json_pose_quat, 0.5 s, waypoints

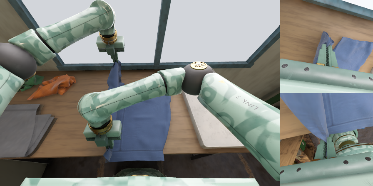R 250 120 876, -26 -1 -97, 4 -100 0, 5. L 629 129 1001, 21 1 -98, 4 -100 0, 3. Base. Head 0 52. Camera 160 1 1321, 62 0 -79, 0 -100 0
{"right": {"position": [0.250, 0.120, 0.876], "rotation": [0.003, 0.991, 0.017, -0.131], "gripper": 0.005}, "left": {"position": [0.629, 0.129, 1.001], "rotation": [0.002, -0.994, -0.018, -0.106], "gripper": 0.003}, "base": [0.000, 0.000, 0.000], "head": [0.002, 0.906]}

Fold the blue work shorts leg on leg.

{"right": {"position": [0.249, 0.119, 0.876], "gripper": 0.004}, "left": {"position": [0.629, 0.128, 1.001], "rotation": [0.003, -0.994, -0.018, -0.106], "gripper": 0.000}, "base": [0.004, -0.124, 0.000]}
